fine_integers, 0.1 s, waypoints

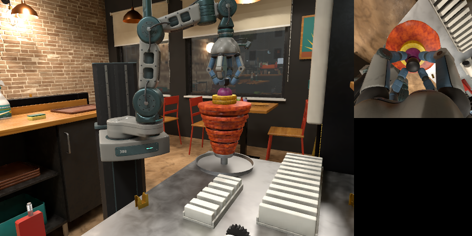R 304 378 348, 0 0 -100, 66 -75 0, 47, tips 0 -33 158, 32 0 158, 0 33 158, -32 0 157. Base. Camera 1122 -96 382, -93 31 -19, 32 95 -3
30360,37795,34844,29394,11041,-4,4671,0,-3284,15770,3230,0,15751,0,3287,15766,-3239,0,15721,0,0,0

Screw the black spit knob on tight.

30351,37771,34894,25771,17936,1,4741,0,-3394,15679,3217,0,15756,0,3366,15674,-3261,0,15720,-2,1,5
